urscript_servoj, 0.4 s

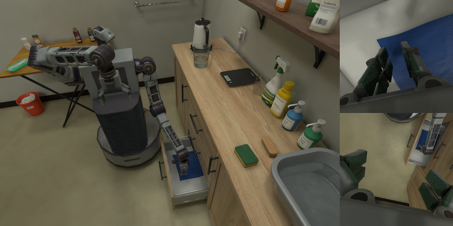R joints 138 4 -107 69 139 -98 60, 501 77 996, 0 0 -100, 0 100 0, 112. L joints 9 2 19 64 -1 -73 71, 484 399 176, 1 0 -100, -100 1 -1, 30. Torso joints 22. Camera 1247 231 1578, -71 9 -69, 18 98 -6
servoj([2.4111, 0.0778, -1.8762, 1.2018, 2.4191, -1.7037, 1.0473]) # right
rq_move(0) # right
servoj([0.1623, 0.0312, 0.3379, 1.1166, -0.0206, -1.2673, 1.2325]) # left
rq_move(188) # left
set_torso([0.022])

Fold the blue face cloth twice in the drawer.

servoj([2.4115, 0.0785, -1.8758, 1.2028, 2.4193, -1.7036, 1.0479]) # right
servoj([0.3360, 0.0756, 0.4083, 0.8068, 0.1522, -1.2213, 1.0997]) # left
rq_move(187) # left
